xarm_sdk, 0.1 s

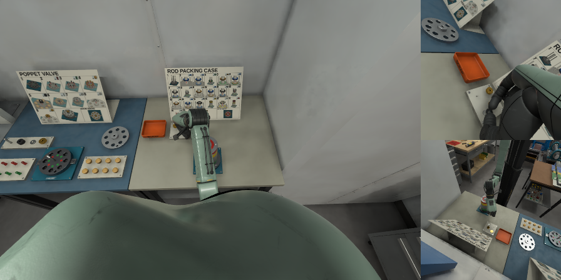R 435 441 124, 0 0 -100, 34 94 1, 2, tips 22 40 129, 25 68 131, 8 54 76, -13 51 68. Base. Head 34 58. Camera 87 39 878, 44 30 -85, 56 -83 0
arm.set_servo_cartesian([434.8, 440.5, 124.3, 179.7, 0.1, 160.3])
arm.set_gripper_position(18)
arm.move_thumb(22.4, 39.6, 128.8)
arm.move_index(24.5, 68.1, 131.1)
arm.move_middle(8.2, 54.3, 76.0)
arm.move_ring(-13.3, 51.2, 67.5)
base.move(0.0, 0.0, 0.0)
head.move(34.3, 57.9)

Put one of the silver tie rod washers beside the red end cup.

arm.set_servo_cartesian([428.3, 414.4, 150.2, 180.1, -0.2, 155.3])
arm.set_gripper_position(3)
arm.move_thumb(23.5, 47.6, 124.8)
arm.move_index(25.8, 61.1, 127.2)
arm.move_middle(8.2, 54.4, 75.9)
arm.move_ring(-13.3, 51.2, 67.4)
head.move(34.1, 57.9)
